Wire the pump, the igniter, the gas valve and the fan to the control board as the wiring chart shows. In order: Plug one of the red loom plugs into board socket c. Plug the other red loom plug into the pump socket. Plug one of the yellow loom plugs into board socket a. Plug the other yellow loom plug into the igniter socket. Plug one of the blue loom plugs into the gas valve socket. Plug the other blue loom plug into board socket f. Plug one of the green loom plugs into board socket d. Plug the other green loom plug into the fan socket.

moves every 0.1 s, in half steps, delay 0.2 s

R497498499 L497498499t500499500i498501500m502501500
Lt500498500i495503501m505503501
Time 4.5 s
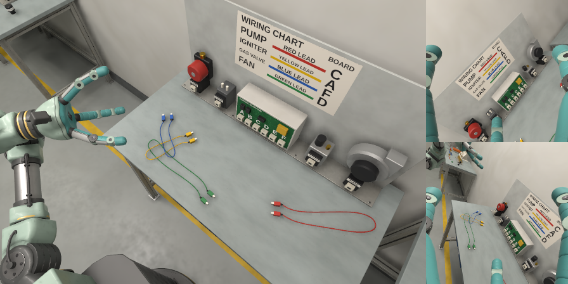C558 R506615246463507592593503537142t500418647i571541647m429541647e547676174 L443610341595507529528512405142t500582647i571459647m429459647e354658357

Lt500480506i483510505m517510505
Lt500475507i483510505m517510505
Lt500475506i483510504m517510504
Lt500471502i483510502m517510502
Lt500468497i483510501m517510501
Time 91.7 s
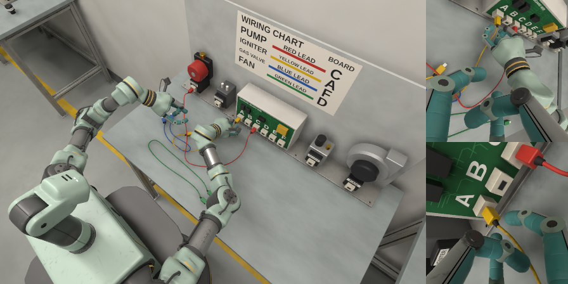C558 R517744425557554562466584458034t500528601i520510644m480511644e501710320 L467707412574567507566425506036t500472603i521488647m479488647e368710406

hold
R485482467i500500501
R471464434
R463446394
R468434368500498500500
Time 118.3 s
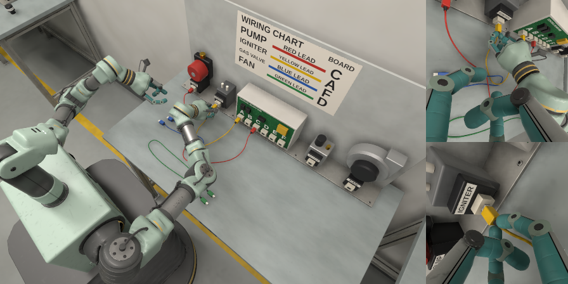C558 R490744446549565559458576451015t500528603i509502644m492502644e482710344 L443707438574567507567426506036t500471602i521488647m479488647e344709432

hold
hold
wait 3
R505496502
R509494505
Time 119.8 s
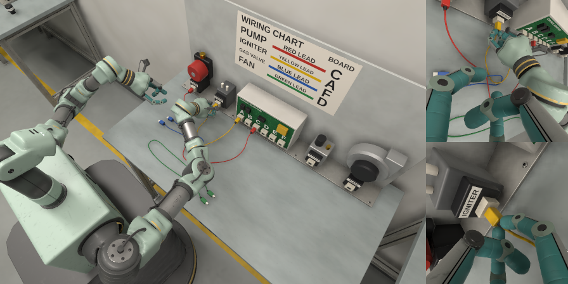C558 R492743448548565558458576450018t500527599i510508645m492507644e480708346 L443707437574567507567426506036t500471602i521488647m479488647e344709432

R501506491
R497506488
hold
Rm513496493
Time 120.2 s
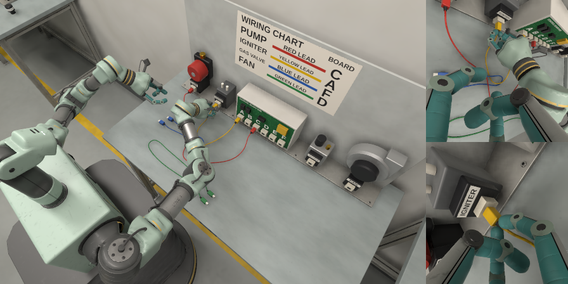C558 R491744448549565558458576451015t500527600i509504644m492503643e481709345 L444707438574567506567426506036t500471602i521488647m479488647e345709432

Rt500500499i487498494m513498493
hold
hold
Rt500500501
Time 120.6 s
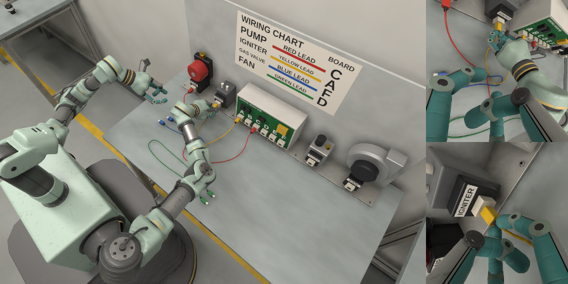C558 R491744447549565559458576451014t500527599i509503644m492502643e481710345 L444707438574567507567426506036t500472603i521488647m479488647e344709433

hold
hold
hold
R501496493
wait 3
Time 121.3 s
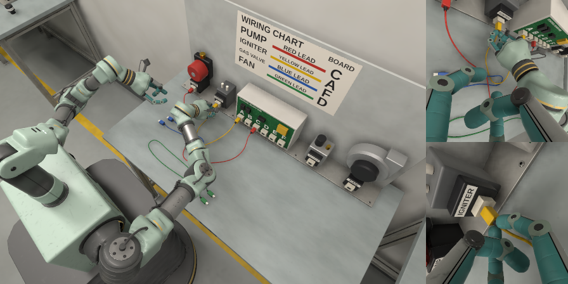C558 R491744447549564559458576451014t500527600i508502644m491502643e481710344 L443707438574567506567426506036t500472603i521488647m479488647e344709432

Rt500500499i505503499m496503499
Ri507504499m493504499
hold
Rt500500501i507504499m493505499
Rt500501502i509506502m492506501
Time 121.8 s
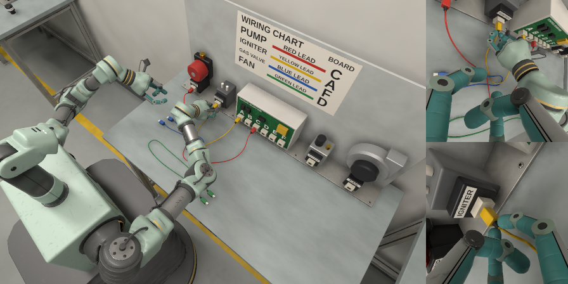C558 R492744447549564558458576451021t500527599i513505642m486504642e482710344 L444707438574567506567426506036t500471602i521488647m479488647e344709432

Ri508506503m493506503
Rt500501502i505505504m495505504
Rm498503504
hold
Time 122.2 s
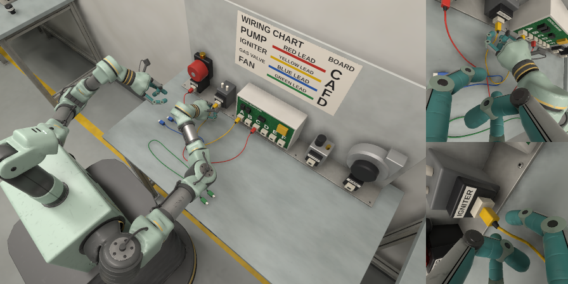C558 R492744447549564559458576451034t500528601i521511644m479510644e482710344 L444707438574567506567426506036t500472603i521488647m479488647e344709432

hold
Rm501500500
hold
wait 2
R492486475 L505496491502482499500
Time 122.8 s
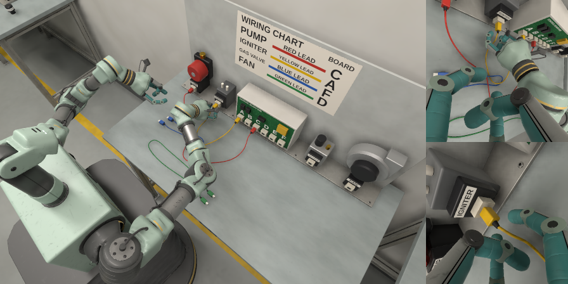C558 R492744447549564559458576451036t500529602i522512646m478512647e481710344 L444707438574567507567426506036t500472603i521488647m479488647e344709432

R482474451 L510496487502462499500e526500505
R477462421 L514494481503440501500e546490512
R480452398 L516490481502426499500e565478517
R490448385500498500500 L514488481502418499500e582464521
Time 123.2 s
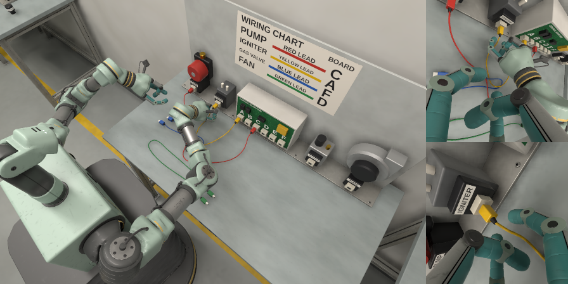C558 R490742442549564559458576451036t500529602i522512646m478512647e484712341 L444707437572567517566426515036t500471602i521488647m479488647e347709433

R502448378500496500500 L515490483501416497500e595454522
R519452376500494500500 L514494486501418497500
R531456375497492499500 L514498488503422497500
R547460377497492499500 L514504488504424498500e601396520
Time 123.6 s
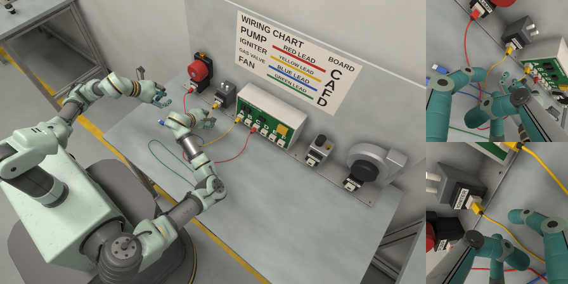C558 R488735427548564560459577451036t500529602i522512646m478512647e490717334 L446706436560567543556426538036t500472603i521488647m479488647e356704436

R558464382497490499500 L516508487504426498500e601364515
R564468392498490501500 L514516488502426499500e602344506
R566474402498490501500 L513522490502424499500
R570478407498490501500 L511532491502420499500
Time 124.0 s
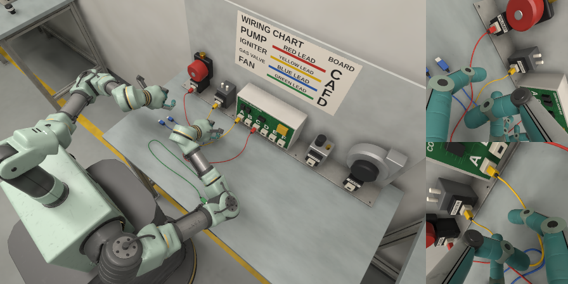C558 R495729409545565561461576448036t500529602i522512646m478512647e501719320 L448708435539566564536425556036t500471602i521488647m479488647e371690439

R576480406498490501500e558482388 L511542491502414499500e636356447
R585480405498488501500e556480378 L512554493502408499500e646378428
R591482405498488501500 L514562492504404498500e644418420
R596482407498488501500 L515572494504402498500
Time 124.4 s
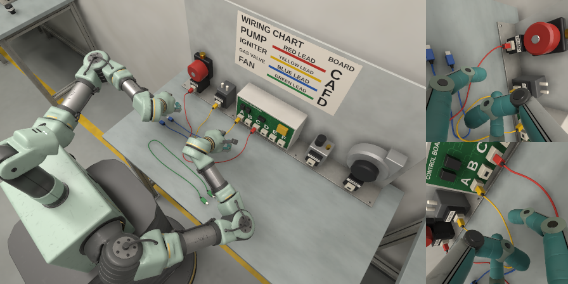C558 R506727395542565563464576446036t500529602i522512646m478512647e512717304 L450714434510566574511425565036t500471603i521488647m479488647e389666436

R597482409498488501500 L517580493504402498500
R594484412498486501500 L515590494502404499500
R588484419500486500500 L515594494502408499500
R577486428500488500500 L511594495501418497500
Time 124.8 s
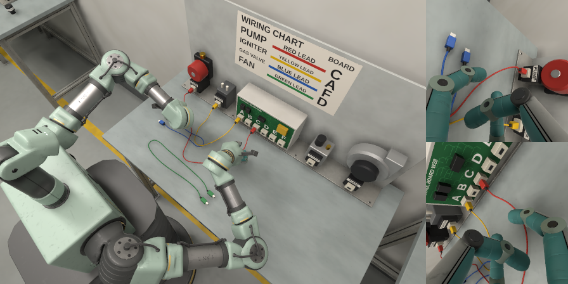C558 R523724379536566565468575442036t500529602i522512646m478512647e520711278 L452727433466564569473423558036t500472603i521488647m479488647e415657421

R560486439500490500500 L511586495501434497500e556592458
R540488454e501486444 L506566498501456497500e534582473
R519490473500496500500 L502540499501476497500
L497518499
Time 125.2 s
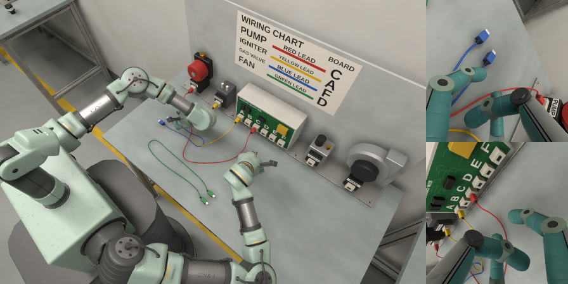C558 R533723369532567567471575440036t500529602i522512646m478512647e522707266 L453739432444564553454423544036t500471602i521488647m479488647e425665414

hold
L496498500500500500500
hold
hold
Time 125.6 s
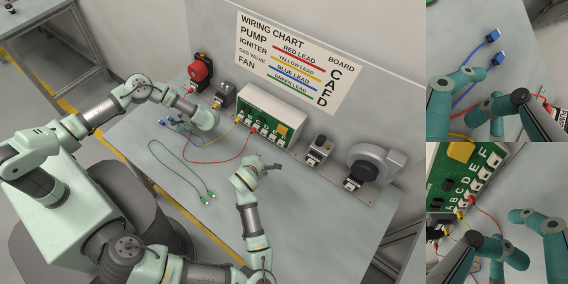C558 R535722367532567568471575440036t500529602i522512646m478512647e522706261 L453743431441564549450423540036t500472603i521488647m479488647e426672413

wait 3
R494498502 L494498502
R493498505 L495498504
hold
hold
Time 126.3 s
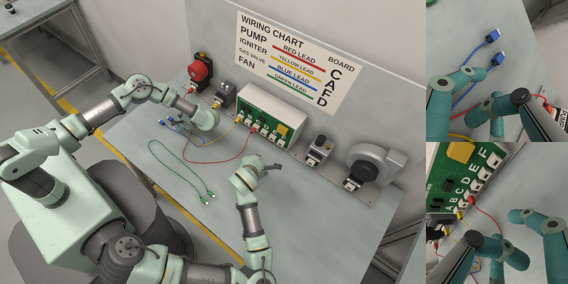C558 R535722367532567568471575440036t500529602i522512646m478512647e522706262 L453743432441564549451423540036t500472603i521488647m479488647e426672413

hold
hold
L471502520496498495500
L445506540492498490500
L421518560484494481500
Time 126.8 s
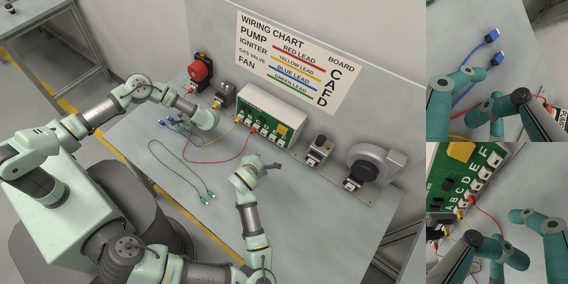C558 R535722368532567568471575440036t500529602i522512646m478512647e522707262 L453744432441564549450423541036t500471603i521488647m479488647e426672413

L416530564478492472500
L431540554481494473500
R496496500 L452542537486496482500
L474534517
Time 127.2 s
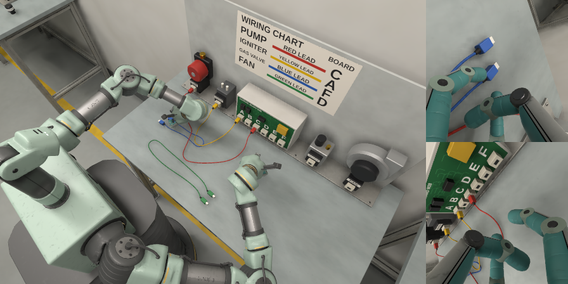C558 R535722368532567568471575440036t500529602i522512646m478512647e522707262 L443747440446573542442432545036t500471603i521488647m479488647e414672424

L489526505
L497516499
hold
L497502499
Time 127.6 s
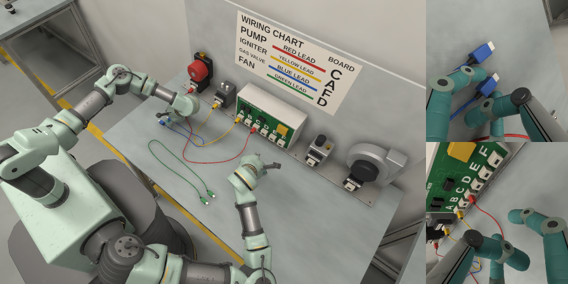C558 R535722368532567568471575440036t500529602i522512646m478512647e522707262 L439753443450578538438437547036t500472603i521488647m479488647e405676430

hold
hold
hold
Li492504500m508505500
